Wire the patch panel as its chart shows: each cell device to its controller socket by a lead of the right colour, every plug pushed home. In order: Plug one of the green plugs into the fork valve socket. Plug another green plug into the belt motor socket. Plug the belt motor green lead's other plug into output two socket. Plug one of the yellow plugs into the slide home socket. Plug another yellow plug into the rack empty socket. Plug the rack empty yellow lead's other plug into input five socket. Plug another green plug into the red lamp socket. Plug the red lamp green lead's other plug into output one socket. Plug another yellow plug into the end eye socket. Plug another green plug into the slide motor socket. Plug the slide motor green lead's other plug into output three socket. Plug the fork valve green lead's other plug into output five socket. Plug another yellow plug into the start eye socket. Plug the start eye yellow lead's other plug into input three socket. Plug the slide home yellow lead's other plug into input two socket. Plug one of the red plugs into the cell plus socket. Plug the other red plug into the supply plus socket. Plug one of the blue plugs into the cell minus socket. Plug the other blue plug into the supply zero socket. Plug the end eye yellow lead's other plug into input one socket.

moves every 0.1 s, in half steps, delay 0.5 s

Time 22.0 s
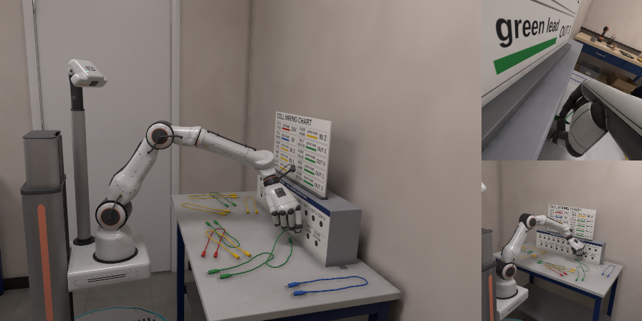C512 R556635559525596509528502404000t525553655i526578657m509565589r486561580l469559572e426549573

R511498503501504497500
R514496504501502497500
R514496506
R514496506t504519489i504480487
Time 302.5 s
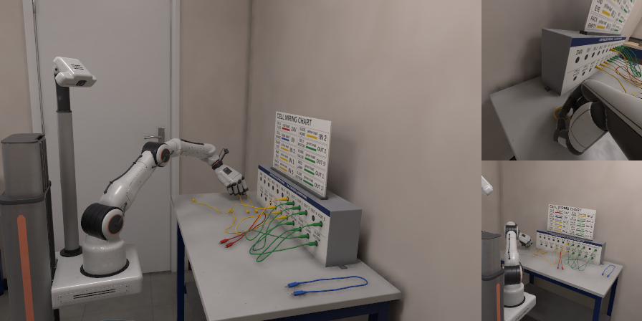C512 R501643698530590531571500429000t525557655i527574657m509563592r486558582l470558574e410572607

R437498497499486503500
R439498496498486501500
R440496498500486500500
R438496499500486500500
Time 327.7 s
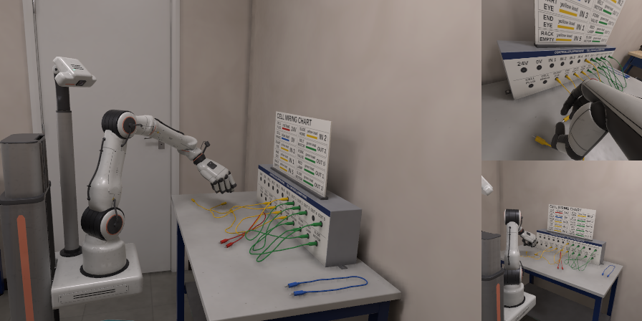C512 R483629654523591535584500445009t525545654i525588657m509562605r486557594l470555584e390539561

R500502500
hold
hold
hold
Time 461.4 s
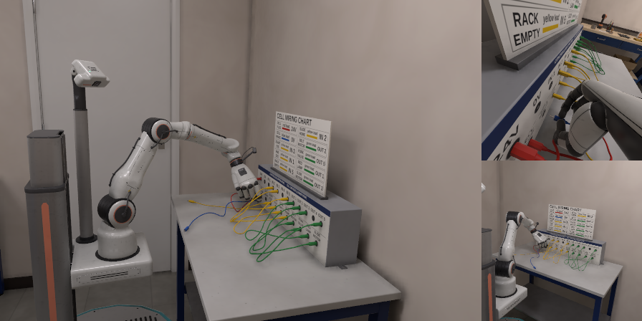C512 R524635650531594518527509404000t525553655i528577657m509564589r486562579l468560572e416550603

R504498500
R504498500
R506498499
R506498499
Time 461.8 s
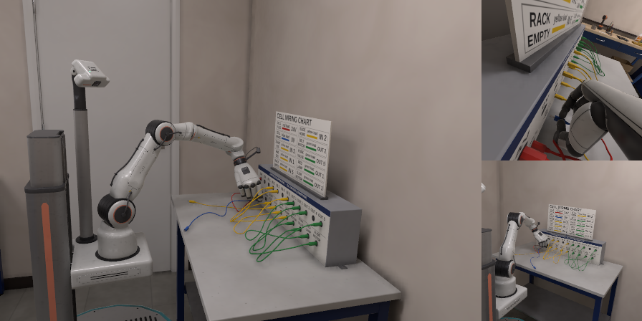C512 R526635651528595516526509404000t524553655i527577657m509564589r486562579l468560572e419552605

R507500501
R507498501
Ri502488493
Rt502515493i502486492
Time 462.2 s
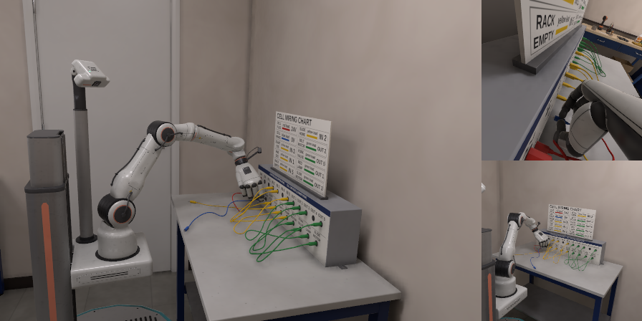C512 R528635651528595516526509404000t524553655i527577657m509564589r486562579l468560572e420552605

Rt503517492i503484491
Rt503519490i504482489
Rt503521489i504480488
R503498501500502500500t504523487i505478486
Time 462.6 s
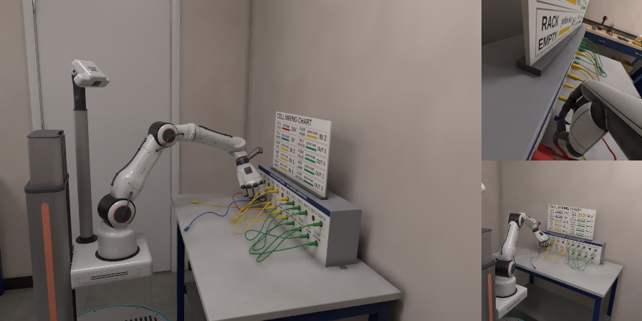C512 R529635651528595516526509404000t524553655i527577657m509564589r486562579l468560572e420553606

R506498503500504500500
R511498503500506500500
R513500502500506500500
R511498503
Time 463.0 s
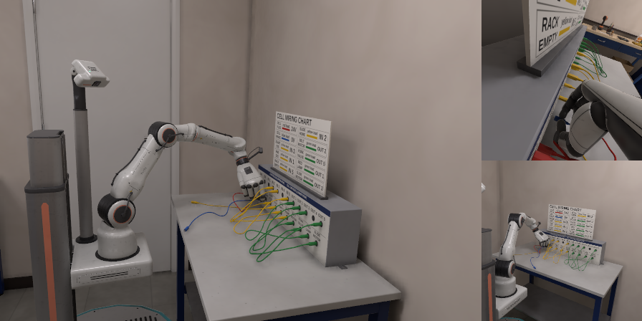C512 R529635651528595516526509404000t524553655i526577658m509564589r486562579l468560572e420553606

R514498504502502499500
R514498504
R514498506
hold
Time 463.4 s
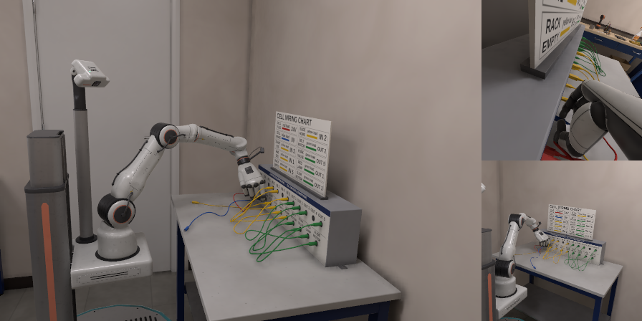C512 R530635652528595515522509403000t523553655i526577658m509564589r486562579l468560572e423555608

R508498502
hold
hold
R505498502t505522488i505478486r500499500
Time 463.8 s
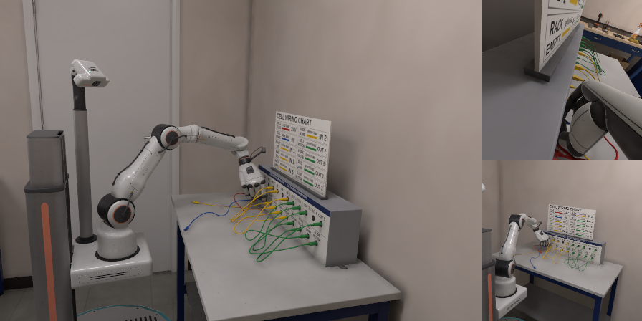C512 R532635653529595516521510403000t522553655i526578658m509564589r486562579l468560572e424556608

R503498501t504516492i503485490m500500503r500499502l501498503
R502498499t503503497i501498496m500498510r500497508l501498504
R499498498t502494500i499508498m500499510r500498509l501497510
R492498498500498500500t502492500i499509499m500499506r500498505l501498506
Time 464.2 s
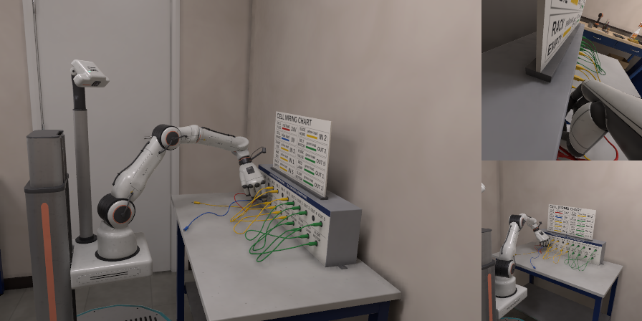C512 R532635653529594516521510403000t522553655i526578658m509564589r486562579l468560572e424556608

R484498495499496498500t501492501i499509501m500500503r500500503
R477498492501496497500t501495501i500503501m500500503r500500503l501500502
R476498490501496497500m500500503r500500503
R480498493t500498500m500500503r500500503l500500503
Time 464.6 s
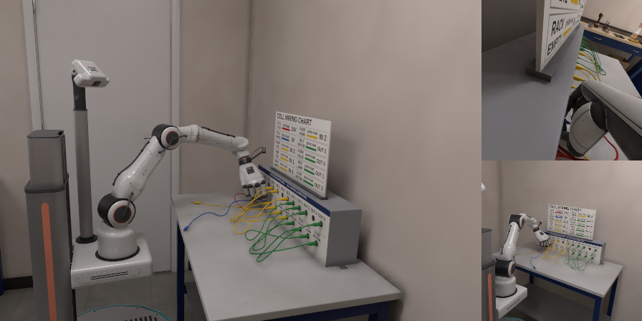C512 R532635653529594516521510403000t524553654i526580656m509562597r486559586l469557577e423556608

R486498494501498497500t500501500i500499500m500500503r500499502l500500502
R491498496t500502500m500500503r500499502
R491498496
hold
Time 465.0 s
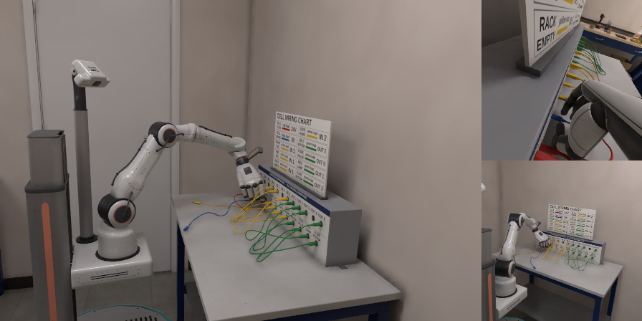C512 R528636651530594517524509403010t525544655i525588657m509562601r486559591l470556582e419552605

hold
hold
R499486498t499499500i499501500
R496472497
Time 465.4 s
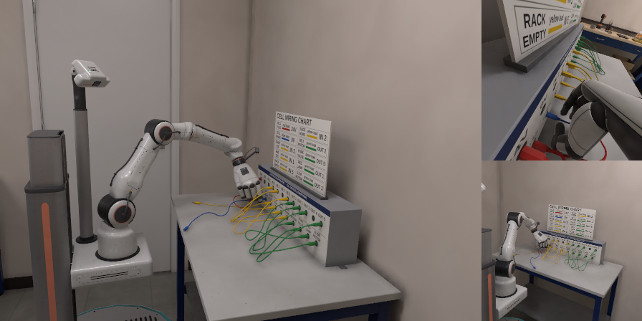C512 R526635651531593517525509404008t525545655i525587657m509562604r486558593l469556584e417551604

R493452495
R490436494
R485418492
R476408485
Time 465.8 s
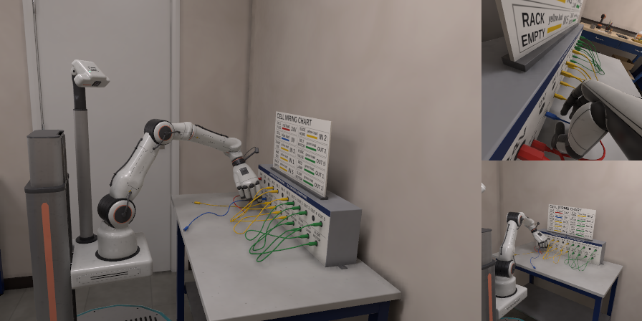C512 R525635651531593517525509404008t525546655i525587657m509562605r486557593l469556584e417550604

R464408476500510500500
R451420467499522498500
R440444460497532499500
R431466451497536499500
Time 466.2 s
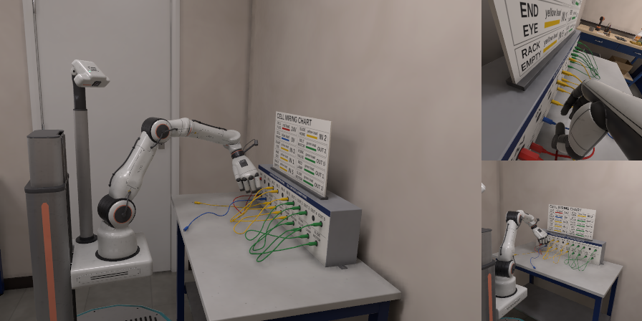C512 R523621650531593517526509404009t524545655i525588657m509562605r486557593l469556584e413548601

R430484449497536499500
R433490452496536500500
R437496454496538502500
R440498455496538502500
